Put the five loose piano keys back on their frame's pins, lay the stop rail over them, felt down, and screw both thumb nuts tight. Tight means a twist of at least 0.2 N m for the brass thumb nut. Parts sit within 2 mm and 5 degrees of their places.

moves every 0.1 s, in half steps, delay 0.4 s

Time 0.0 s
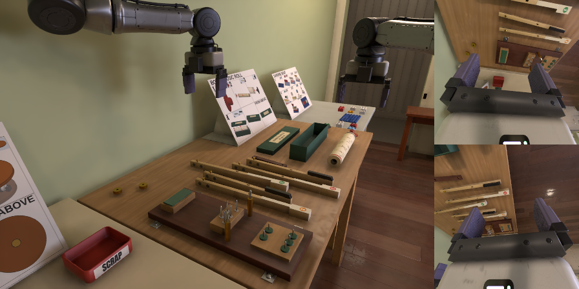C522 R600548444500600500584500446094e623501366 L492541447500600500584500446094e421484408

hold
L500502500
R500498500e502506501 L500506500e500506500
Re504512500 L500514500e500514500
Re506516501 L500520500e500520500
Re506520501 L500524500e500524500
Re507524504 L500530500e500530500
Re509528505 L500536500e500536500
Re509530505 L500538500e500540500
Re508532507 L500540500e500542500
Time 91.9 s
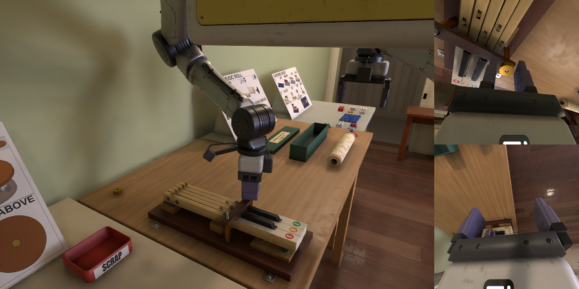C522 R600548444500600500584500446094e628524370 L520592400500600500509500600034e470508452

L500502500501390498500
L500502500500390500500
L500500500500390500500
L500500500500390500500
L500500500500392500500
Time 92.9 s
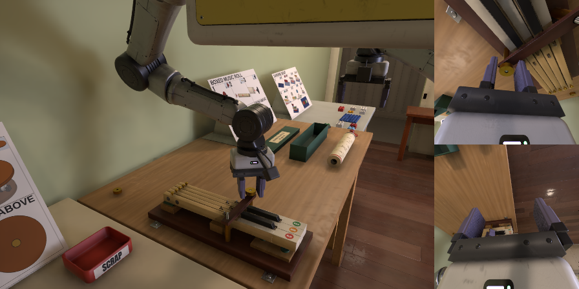C522 R600548444500600500584500446094e628524370 L520592400500600500404500471034e451521434

L501500498500390500500
L500500500500390500500
L500500500502390501500
L500500500502390501500
L501500498500390500500e484518456
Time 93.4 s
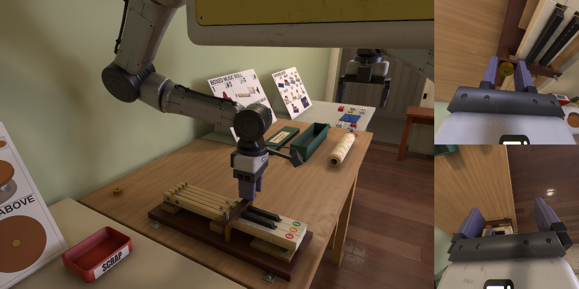C522 R600548444500600500584500446094e628524370 L520592400500600499472499404034e445526425

L498500499500390500500
L500500500502390501500
L500502500502388501500
L501500498501390498500
L500500500501390498500e492522438
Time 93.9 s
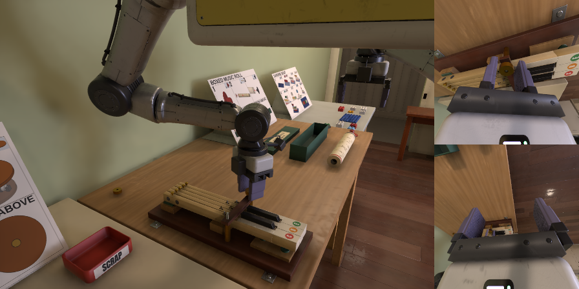C522 R600548444500600500584500446094e628523370 L520592400500600499565499424034e441531413

L499500502502390501500
L500500500500390500500
L501500498500392500500
L501500498500394500500e511524418
L502500501502400501500
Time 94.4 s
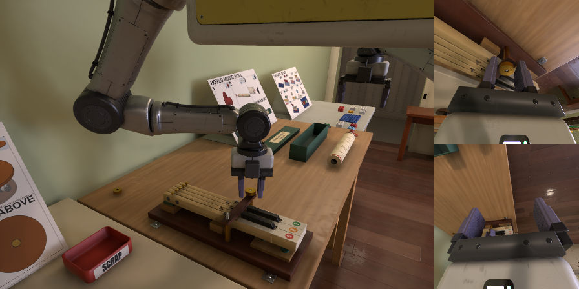C522 R600548444500600500584500446094e628524370 L520592400500600500599500513034e439538397

L502500501502420501500
L500500500500442500500
L500500500500468500500
hold
hold
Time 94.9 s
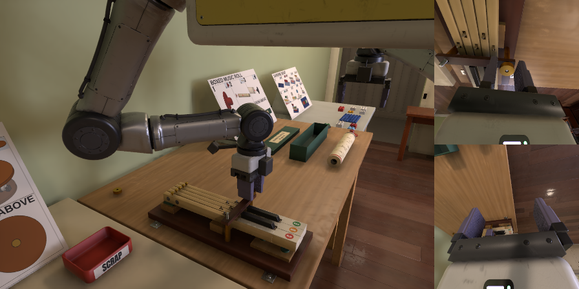C522 R600548444500600500584500446094e628524370 L521592400500600500548500587034e443544376

hold
hold
hold
hold
hold
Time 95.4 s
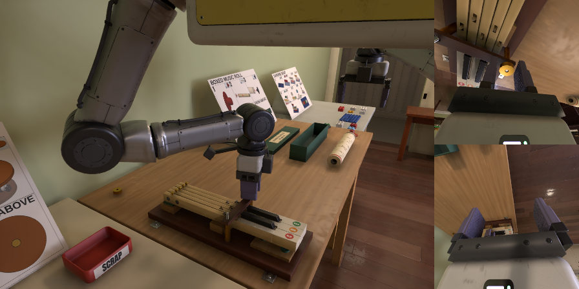C522 R600548444500600500584500446094e628524370 L521592400500600500530500595034e444545372

hold
L500500500500500500497
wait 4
L500500500500500500497
hold
L500500500500500500497
hold
L500500500500500500497
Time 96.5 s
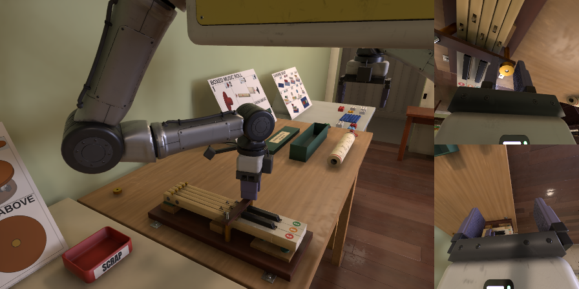C522 R600548444500600500584500446094e628524370 L521592400500600500531500595028e444545372

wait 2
L500500500500502500500
L500500500500520500500e492494525
L500500500500544500500
L500500500500572500500
L500500500500596500500
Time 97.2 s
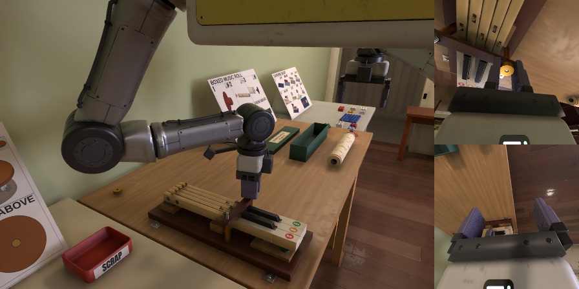C522 R600548444500600500584500446094e628524370 L521592400500600500531500595024e444545372

L500502500500608500500e485474593
L500502500500610500500
L500500500500610500500
L500500500500610500500
L500500500500610500500
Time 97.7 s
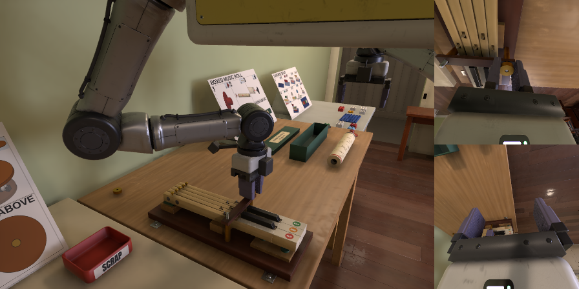C522 R600548444500600500584500446094e628523370 L521592400500600500577500563024e440540389

L500500500500610500500
L500500500500612500500e513474565
L500500500500612500500
L500500500500610500500
L500500500500610500500
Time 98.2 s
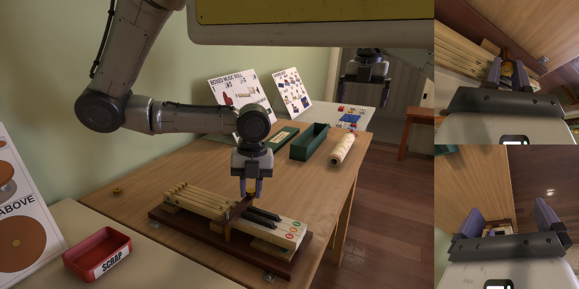C522 R600548444500600500584500446094e628523370 L520592400500600500596500470024e440534407

L500500500499610502500
L500500500499610502500
L501500498500610500500
L501500498500610500500
L501500498500610500500e524478542
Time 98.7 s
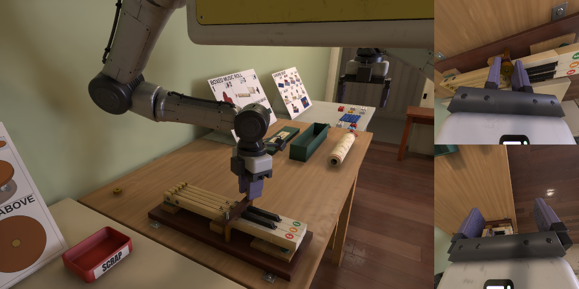C522 R600548444500600500584500446094e628523370 L520592400500600500527500404024e444528421

L501500498500610500500
L501500498498610499500
L501500498498610499500
L501500498500610500500
L501500498500612500500
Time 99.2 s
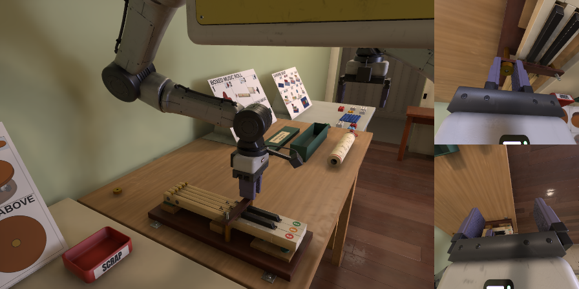C522 R600548444500600500584500446094e628523370 L520592400500600500435500424024e449523432

L501500498500612500500
L501500498500610500500
L499498497500610500500
L499498497500610500500e541474538
L499498497500610500500
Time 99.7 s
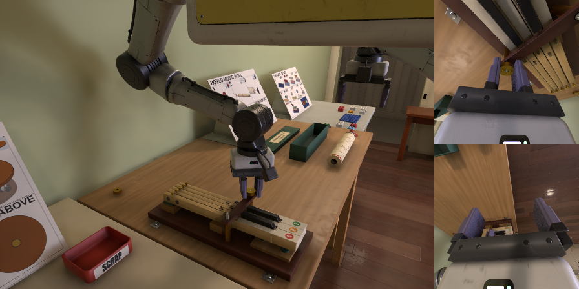C522 R600548444500600500584500446094e628523370 L520593400500600500401500513024e455517440

L499498497499610502500
L499498497499608502500
L501498498500600500500
L500498500498582499500
L500498500500562500500
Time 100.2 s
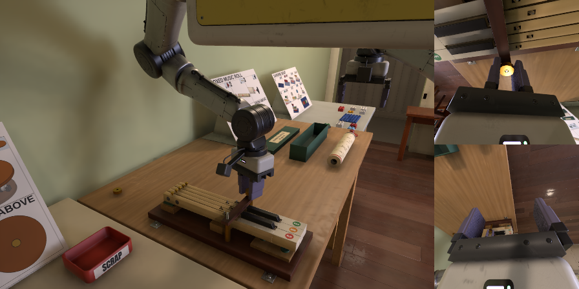C522 R600548444500600500584500446094e628524370 L520593400500600501456499590024e466511449

L498498499500534500500
L500498500500512500500
hold
hold
L500498500500500500500
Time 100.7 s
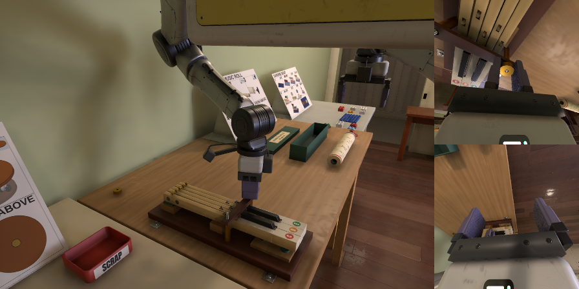C522 R600548444500600500584500446094e628524370 L520593400500600501528499596024e475506454

hold
L500498500500500500510
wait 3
L500500500
hold
L500500500500490500500
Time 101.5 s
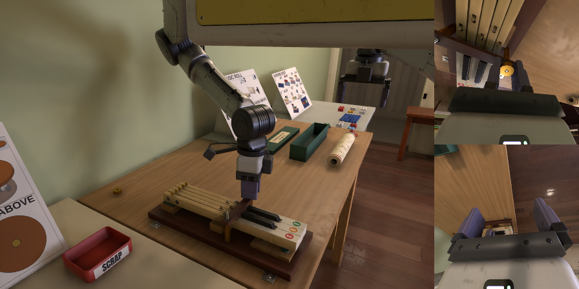C522 R600548444500600500584500446094e628524370 L521592400500600500530500595032e475506455

L500500500500470500500
L498500499500442500500
L498500499500414500500
L498500499500398500500
L500500500500392500500
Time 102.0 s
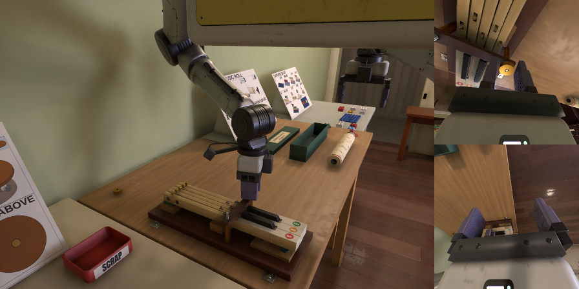C522 R600548444500600500584500446094e628524370 L521592400500600500522500598034e474507454

L500502500500390500500
L500502500500390500500
L500500500502390501500
L500500500502390501500
L500500500500390500500
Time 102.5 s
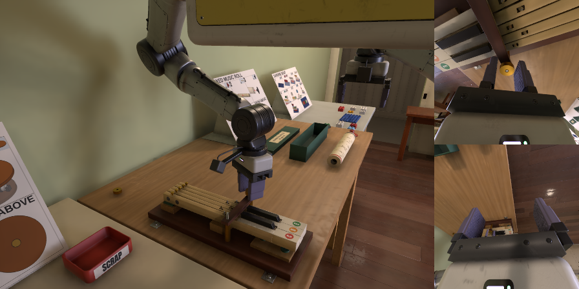C522 R600548444500600500584500446094e628524370 L520592400500600500439500579034e462513446

L500500500501390498500
L500500500500390500500
L501500498500390500500
L500500500502390501500
L500500500502390501500
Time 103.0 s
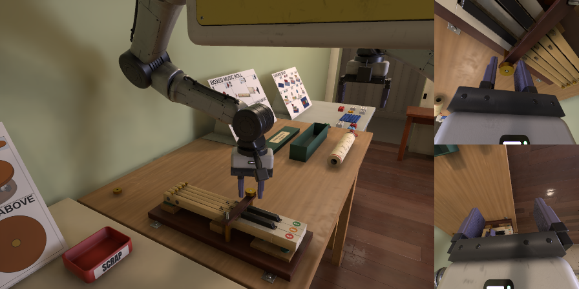C522 R600548444500600500584500446094e628524370 L520592400499600500400499492034e453519437

L500502500500390500500e481516468
L500502500501390498500
L502500501500390500500
L500500500500390500500
L500500500500390500500
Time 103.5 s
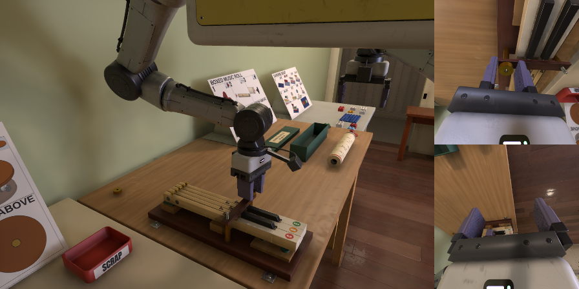C522 R600548444500600500584500446094e628524370 L520592400499600499452499412034e447525428

L500500500502390501500
L500500500502390501500
L501500498500390500500e486520453
L500500500500390500500
L499500502500388500500
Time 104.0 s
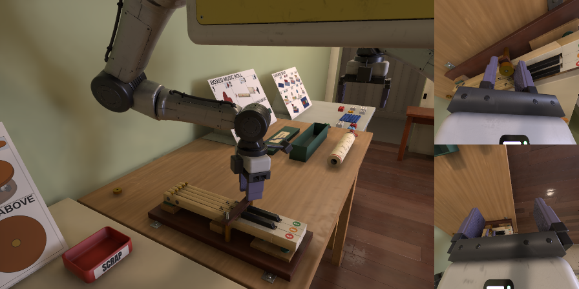C522 R600548444500600500584500446094e628523370 L520592400500600499547500412034e442530417

L498500499502390501500
L499500497502390501500
L501500498502390501500e498524432
L502500501501390498500
L502500501501392498500
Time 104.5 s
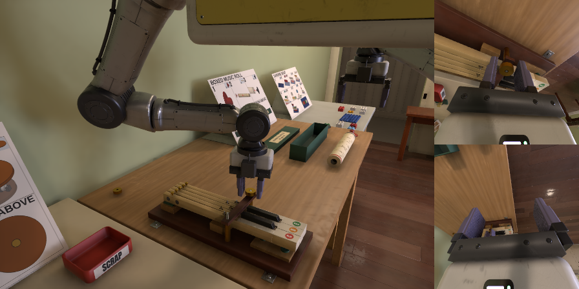C522 R600548444500600500584500446094e628523370 L520592400500600499600500491034e439536402

L500500500500394500500
L499500497501408503500e516522424
L500500500502428501500
L499500502502454501500
L500500500500478500500
